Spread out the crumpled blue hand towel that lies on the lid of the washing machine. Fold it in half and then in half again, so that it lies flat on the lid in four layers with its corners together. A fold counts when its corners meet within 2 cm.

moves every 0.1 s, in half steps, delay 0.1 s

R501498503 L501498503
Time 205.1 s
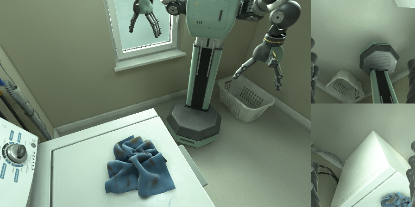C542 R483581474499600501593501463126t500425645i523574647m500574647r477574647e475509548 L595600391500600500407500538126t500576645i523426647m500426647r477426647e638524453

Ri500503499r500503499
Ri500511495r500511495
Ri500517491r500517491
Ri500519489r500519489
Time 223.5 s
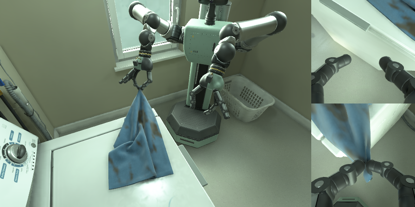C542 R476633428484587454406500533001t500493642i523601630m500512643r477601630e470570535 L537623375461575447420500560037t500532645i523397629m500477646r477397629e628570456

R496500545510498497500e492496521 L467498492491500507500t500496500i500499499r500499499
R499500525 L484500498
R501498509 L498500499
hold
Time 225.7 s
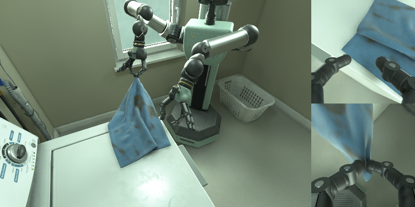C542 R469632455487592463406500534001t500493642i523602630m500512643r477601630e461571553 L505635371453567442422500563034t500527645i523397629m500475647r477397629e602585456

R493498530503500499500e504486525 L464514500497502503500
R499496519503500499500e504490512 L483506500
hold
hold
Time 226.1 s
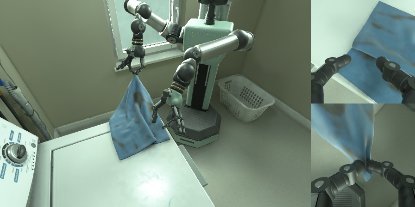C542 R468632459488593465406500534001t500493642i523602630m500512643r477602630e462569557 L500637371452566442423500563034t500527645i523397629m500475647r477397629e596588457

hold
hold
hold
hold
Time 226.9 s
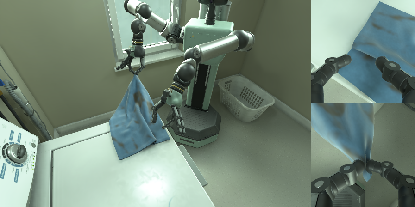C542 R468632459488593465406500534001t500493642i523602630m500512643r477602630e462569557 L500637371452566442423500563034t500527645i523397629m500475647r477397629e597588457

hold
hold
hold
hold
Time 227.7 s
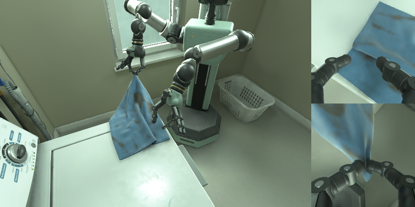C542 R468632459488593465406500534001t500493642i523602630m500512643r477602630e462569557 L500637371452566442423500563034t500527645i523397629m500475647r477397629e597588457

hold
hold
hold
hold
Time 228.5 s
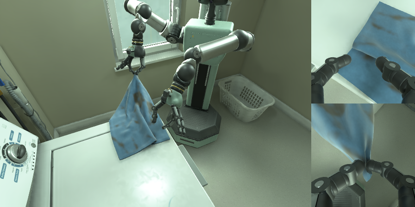C542 R468632459488593465406500534001t500493642i523602630m500512643r477602630e462569557 L500637371452566442423500563034t500527645i523397629m500475647r477397629e597588457

L513534494503498492500
L513540494503500492500
L515536493502500494500
L511532498501500496500
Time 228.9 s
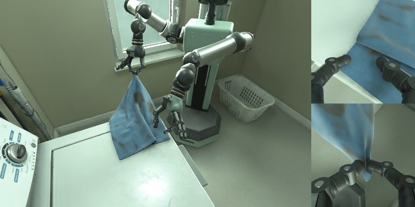C542 R468632459488593465406500534001t500493642i523602630m500512643r477602630e462569557 L502645369456569443422503563034t500527645i523397629m500475647r477397629e594592457

L509528499501498496500
L506528500
R501498503 L504522501
L504512501
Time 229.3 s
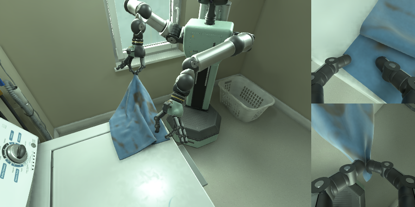C542 R468632459488593465406500534001t500493642i523602630m500512643r477602630e462569557 L503650368457570443422504562034t500527645i523397629m500475647r477397629e594595456

hold
hold
Lt500492501i500499499m500509500r500499499
Lt500479497m500517495
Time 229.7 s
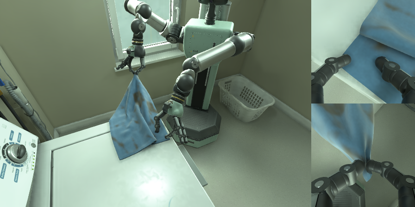C542 R468632459488593465406500534001t500493642i523602630m500512643r477602630e462569557 L502650369457570443422503563032t500526645i523397629m500476647r477397629e594595456

L504512499501500496500t500475492m500517494
Lt500474489m500516493
Lt500474487m500516492
L511506498t500478488m500514492
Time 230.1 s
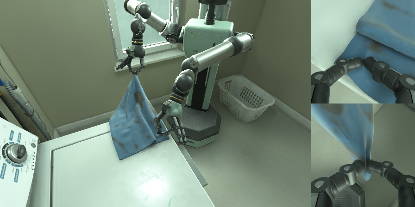C542 R468632459488593465406500534001t500493642i523602630m500512643r477602630e462569557 L502651369457571444422503563000t500506639i523396628m500494641r477396628e593596457

R504496501 Lt500482492m500514493
Lt500487494
L506504500500500500500t500489495m500515492
Lt500490495m500515492
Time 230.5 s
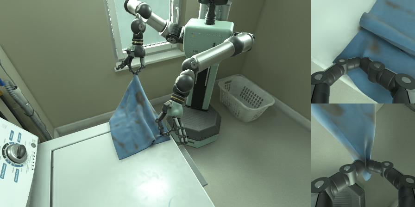C542 R468632459488593465406500534001t500493642i523602630m500512643r477602630e462569557 L502651369457571443422503563000t500503640i523396628m500492642r477396628e593596456

R504498501
hold
hold
hold
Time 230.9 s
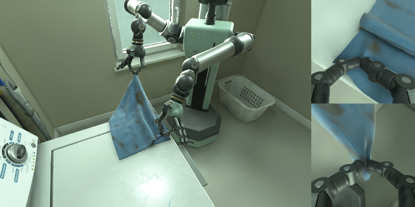C542 R468632459488593465406500534001t500493642i523602630m500512643r477602630e462569557 L502651369457571443422503563000t500503640i523396628m500492642r477396628e593596456

hold
L509492499503500503500t500511504i500501501m500491505r500501501
L511482500508500507500t500523506m500485506
L508484501507500509500t500530505m500482505
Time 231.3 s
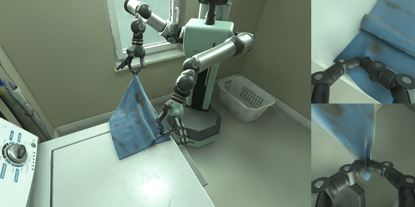C542 R468632459488593465406500534001t500493642i523602630m500512643r477602630e462569557 L503650368456571446422500563008t500511643i523397628m500485646r477397628e595595456

L506490502504500506500t500520502m500489501
Lt500507500
hold
L504502501t500498500
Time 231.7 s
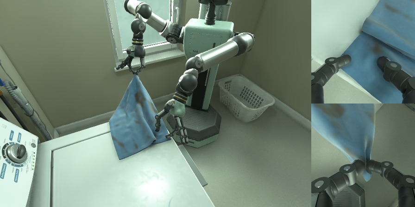C542 R468632459488593465406500534001t500493642i523602629m500512643r477602630e462569557 L503649368454571447422497563036t500529645i523397629m500475647r477397629e596594455

L504506501
L506510502499500502500
R502498501 L505512504t500499500
L504514501
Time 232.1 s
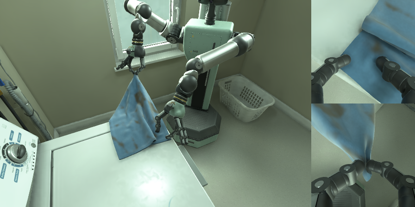C542 R468632459488593465406500534001t500493642i523602629m500512643r477602629e462569557 L503650368453570446422496563035t500527645i523397629m500475646r477397629e597595454

L503516503
L503516503m500500501
hold
hold
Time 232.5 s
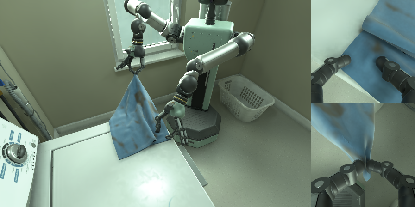C542 R468632459488593465406500534001t500493642i523602629m500512643r477602629e462569557 L503651368453570446422497563035t500527645i523397629m500475646r477397629e597595454

L503516503
Lt500498499
hold
Lt500483499i500499499m500509501r500499499
Lt500476494m500517495
Lt500476493
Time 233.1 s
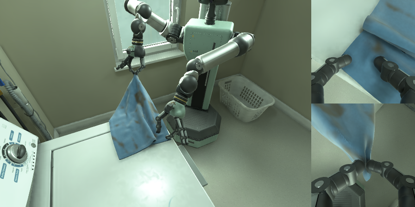C542 R468632459487593465406500534001t500493642i523602629m500512643r477602629e462569556 L504651368454570445422497563021t500517644i523397628m500478647r477397628e597595454

Lt500476490m500517494
L498514510504502499500t500484493m500516494
Lm500516493
Lm500516493
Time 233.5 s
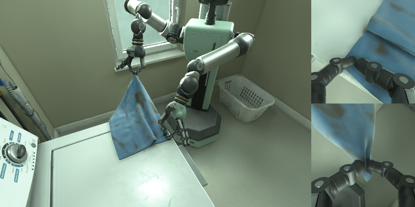C542 R468632459487593465406500534001t500493642i523603629m500512643r477602629e462569557 L505651367454570446422497563000t500496636i523396628m500484644r477396628e597595454

R504498501 Lm500516493
L496512511
R502498501
hold
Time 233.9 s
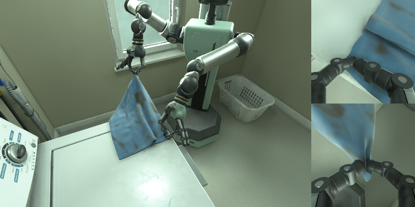C542 R468632459487593465406500534001t500493642i523603629m500512643r477603629e462569557 L504651367454570446422497563000t500496636i523396628m500485643r477396628e597595454

hold
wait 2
L496510511t500501501i500501501m500511497r500501501
L494500511501506498500t500526509m500495504
L493490514499510496500t500527509m500490505
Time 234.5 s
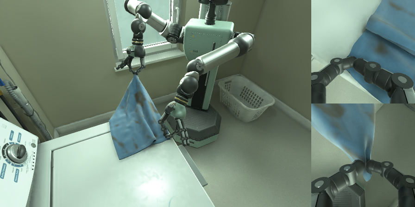C542 R468632459487593465406500534001t500493642i523603629m500512643r477603629e462569557 L504651367454570446422497563000t500497637i523397628m500484644r477397628e597595454

L491488518501510496500t500528507m500486504
L491490518501508498500t500520503m500486502
L495494515t500512500m500489500
R504498501 L498498510499504502500t500506500m500498499
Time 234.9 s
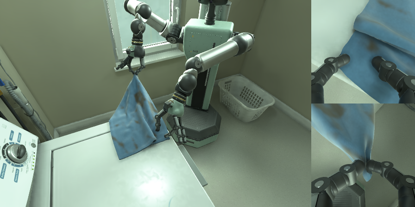C542 R468632459488593465406500534001t500493642i523603629m500512643r477603629e462569557 L501650371452572449427499568039t500526645i523397629m500469648r477397629e597593455

R503498503 L502502507t500502500m500503499
L503504503t500499500m500504499
L501504503t500495499i500502502m500508498r500502502
L503506503t500491498i500506505m500512497r500506505
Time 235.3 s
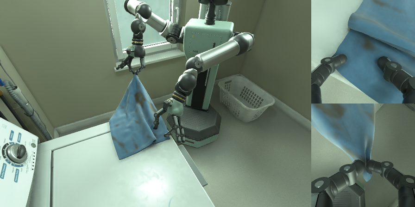C542 R468632459488593465406500534001t500493642i523603629m500512643r477603629e462569557 L501650372451571450428499569042t500529645i523397629m500470647r477397629e597593455

L504510501t500493499i500506505m500509498r500506505
L504512501i500506505m500505499r500506505
L504516501t500497500i500506505m500502500r500506505
R503500499 L504520501i500507505m500501500r500507505
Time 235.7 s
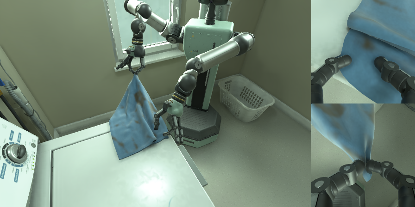C542 R468632460487593465406500534001t500493642i523603629m500512643r477603629e462569557 L501651372450571449428499569031t500525644i523404634m500476645r477404634e598594454

Lt500498500i500503502m500500501r500503502
Lt500499500i500499499r500499499
Li500496497r500496497
Li500496497m500499500r500496497
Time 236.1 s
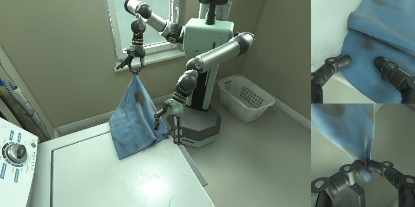C542 R468632459487593465406500534001t500493642i523603629m500512643r477603629e462569557 L501651372450570449428499569032t500525644i523407637m500476646r477407637e598594454

Li500496497r500496497
Lm500499501
Li500497498m500499501r500497498
L504518501i500498498
L504510501501498496500i500498499r500498499
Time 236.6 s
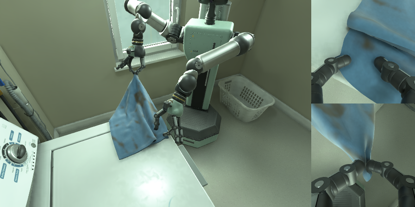C542 R468632459487593465406500534001t500493642i523603629m500512643r477603629e462569556 L501651372450570449428499569032t500525644i523402633m500475645r477401633e598594454

L504504501r500498498
hold
L504504499501500498500
hold
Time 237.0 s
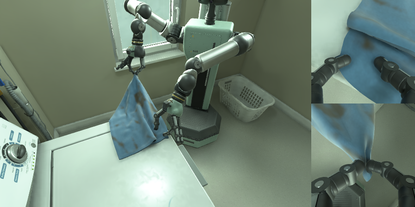C542 R468632459488593465406500534001t500493642i523603629m500512643r477603629e462569557 L501651372451571449427499569032t500525644i523400632m500475646r477402633e597594455

Li500500499
Lt500488501i500496496m500508502r500494495
Lt500477494m500517495
L504506499t500476492r500494494
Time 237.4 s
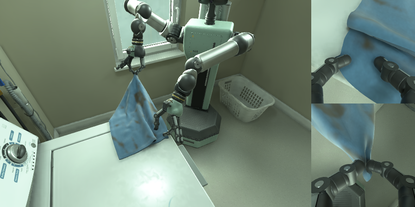C542 R468632459487593465406500534001t500493642i523603629m500512643r477603629e462569557 L501650372451571449427499569027t500522645i523399630m500477647r477400632e597594455

Lt500475490m500517494
Lm500516492
Lm500516492r500496496
Lr500495495
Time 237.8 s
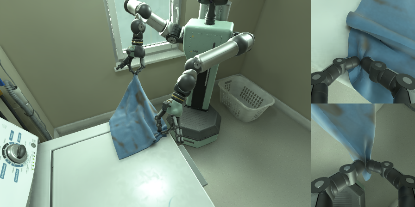C542 R468632459488593465406500534001t500493642i523603629m500512643r477603629e462569557 L501651372451571450428499569000t500504640i523397628m500488643r477399631e597594455

Lm500515493
Lm500514493r500496496
hold
hold
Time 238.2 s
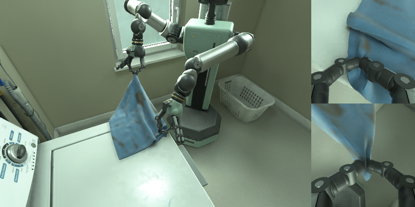C542 R468632459488593465406500534001t500493642i523603629m500512643r477603629e462569557 L501651372451571449428499569000t500502640i523397628m500490642r477398630e597594455

hold
hold
hold
hold
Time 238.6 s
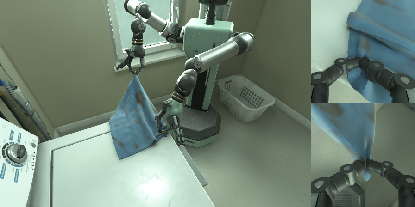C542 R468632459488593465406500534001t500493642i523603629m500512643r477603629e462569557 L501651372451571449428499569000t500502640i523397628m500490642r477398629e597594455

L508492501t500516505i500501501m500492505r500500499
L513482500498502499500t500525506m500487506
R502496505 L513474500498504499500t500531505m500481506r500499499
R502494507499500502500 L509470503500506500500t500520502m500487502r500498498
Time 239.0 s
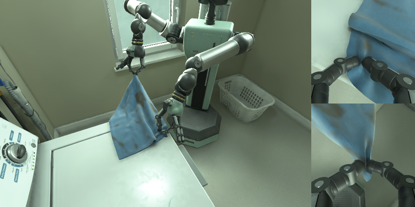C542 R468632459488593465406500534001t500493642i523603629m500512643r477603629e462569557 L502649372451571449428500570017t500517644i523397629m500482647r477401632e599592455

R498496512 L506474513501512498500t500508500m500494499
R495498515 L505480517503518497500t500500499m500499499
R492498516503502499500 L503484516504520495500
R492498516 L503486516504522495500t500498500r500497498
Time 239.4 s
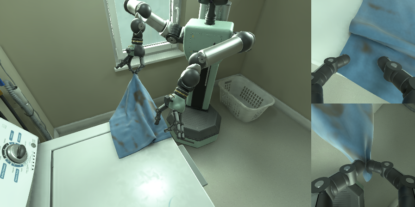C542 R467632462487593465406500534001t500493642i523603629m500512643r477603629e461570559 L503644374448573456436500577038t500529645i523398629m500473647r477401633e600589455

R492498516 L502486518503522497500
R494498517 L503486516503520497500r500496496
R498498512 L504492512503512497500
L502496507r500498498
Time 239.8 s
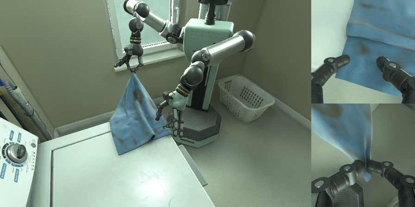C542 R464632465487593466406500535001t500493642i523603628m500512643r477603629e460571562 L502641377444576466448500585037t500528645i523398629m500473647r477399630e601588455

R502498501
L504500501
hold
hold
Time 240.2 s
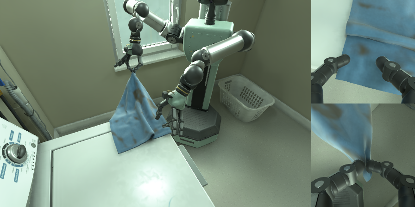C542 R464632465487593466406500535001t500493642i523603628m500512643r477603629e460571562 L502641378444576466449500586037t500528645i523398629m500473647r477397629e600588455

hold
L510516502503504492500
L515532501505506485500
L512534502505506487500
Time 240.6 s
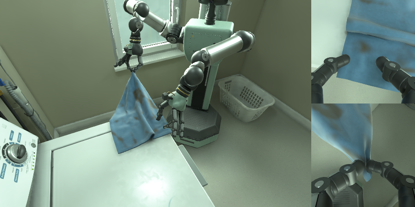C542 R464632465487593466406500535001t500493642i523603628m500512643r477603629e460571562 L503645378448580470451501587037t500528645i523398629m500473647r477397629e597591456

L509528503503502492500
L508524503502500494500
L508520503
L505514504
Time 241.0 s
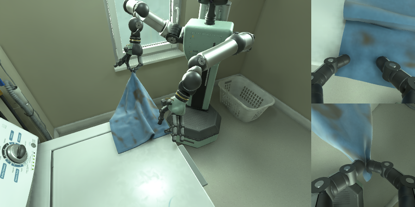C542 R464632465487593466406500535001t500493642i523603628m500512643r477603629e460571562 L504650378451582471452502588036t500528645i523398629m500474647r477397629e594593457

hold
Lm500501500
hold
R502498501 Lm500501499
Li500499499m500509500r500499499
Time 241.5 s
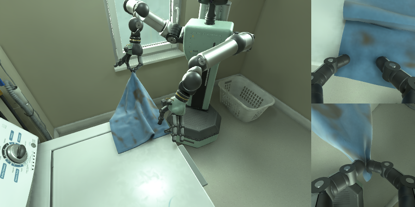C542 R464632465487593466406500535001t500493642i523603628m500512643r477603629e460571561 L504650378450582471452501587036t500528645i523398629m500473647r477397629e595593456

Lm500516496
Lt500487500m500517495
Lt500482499m500517494
Lm500516493
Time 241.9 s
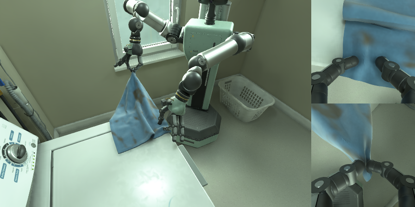C542 R464632465487593466406500535001t500493642i523603628m500512643r477603629e460571562 L504650378450582472452501588015t500524646i523397628m500491642r477396628e595593456

Lm500515492
Lm500513493
L509514493m500508495
hold
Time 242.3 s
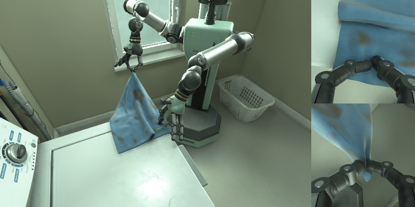C542 R464632465487593466406500535001t500493642i523603628m500512643r477603628e460571561 L503650379450582473452500588000t500520647i523397628m500507634r477396628e595593456

hold
L509514493
hold
L509514493499498497500
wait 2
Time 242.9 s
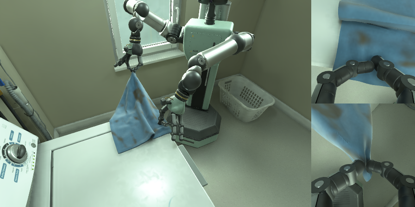C542 R464632465487593466406500535001t500493642i523603628m500512643r477603628e460571561 L503650379450582473452500588000t500520647i523397628m500507634r477396628e594594456

hold
hold
hold
Lt500515499m500490507
Lt500516498m500485508
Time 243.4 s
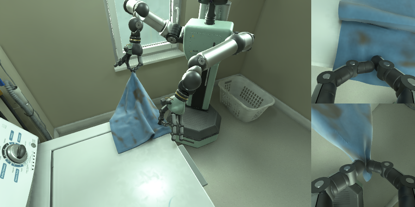C542 R464632465487593466406500535001t500493642i523603628m500512643r477603628e460571561 L504650379450582473452500588000t500520647i523397628m500507634r477396628e594594456

L508514495t500515497m500485508
Lt500517497m500484507
Lt500520498m500484505
R503498503 Lt500519501m500486504
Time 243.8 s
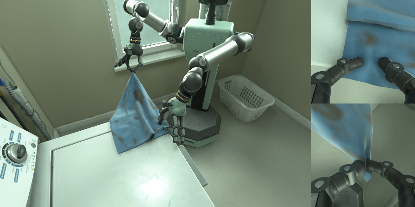C542 R464632465487593466406500535001t500493642i523603628m500512643r477603628e460571561 L505651377451582472451501587027t500533643i523397628m500489644r477396628e595594456

L501508509t500516503m500486502
Lm500487502
Lt500511502
R502498501 L499510508
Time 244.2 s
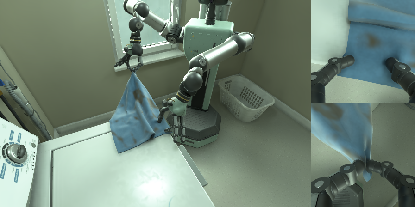C542 R465632465487593466406500535001t500493642i523603628m500512643r477603628e460571562 L505650377451582472451501587047t500542645i523397628m500477646r477396628e595594456

hold
hold
hold
L497508509503502499500
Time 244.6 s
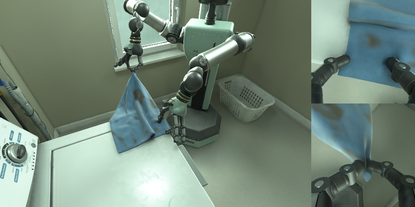C542 R464632465487593466406500535001t500493642i523603628m500512643r477603628e460571562 L505650377451582472451501587051t500542645i523397628m500474646r477396628e595594456

L497506509504502501500
hold
L500504506
hold
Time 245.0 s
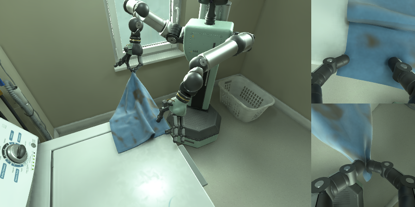C542 R464632465487593466406500535001t500493642i523603628m500512643r477603628e460571562 L505650377450582473452499588057t500547646i523397628m500472646r477396628e594594456

hold
R501498503
L500502506t500499499i500501501m500502500r500501501
L500492506t500495499
L500484506t500492499
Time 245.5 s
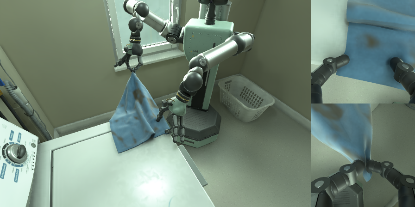C542 R464632465487593466406500535001t500493642i523603628m500512643r477603628e460571562 L504650378450583474452499588056t500547645i523397629m500473646r477397628e594594457

R504498501 L500482506t500490500m500502500
L502488507500500500500t500489500
L502494507t500488500
L502498507t500488500
